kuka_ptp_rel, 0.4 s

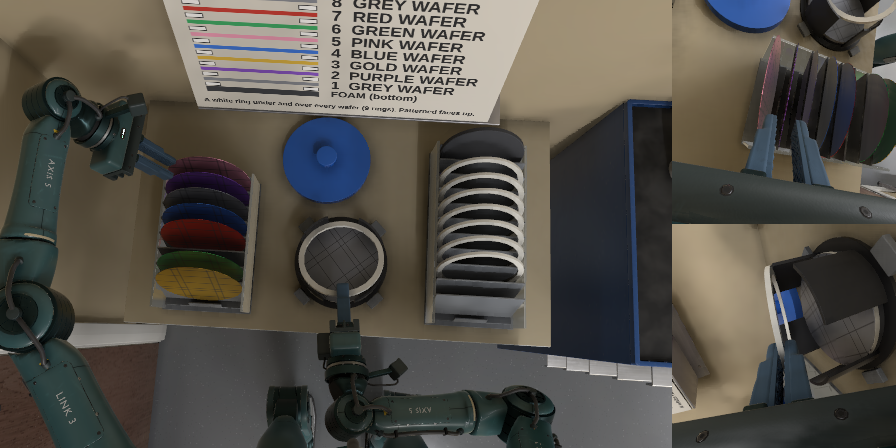R joints 25 14 -83 122 -39 -95 -20, 370 23 951, 92 9 -38, -38 -5 -93, 4. L joints 87 40 -96 38 -53 96 -89, 558 331 1004, -18 -55 -82, -98 0 22, 16. Torso joints 447. Base. Camera 309 29 1957, 17 1 -98, 6 -100 0

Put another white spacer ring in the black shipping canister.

R: PTP_REL {A1 -1.50, A2 1.97, A3 -3.96, A4 -6.26, A5 -8.29, A6 5.09, A7 7.93}
R: GRIP(0.0)
L: PTP_REL {A1 -2.05, A2 -3.29, A3 -0.35, A4 -4.05, A5 0.55, A6 1.86, A7 0.25}
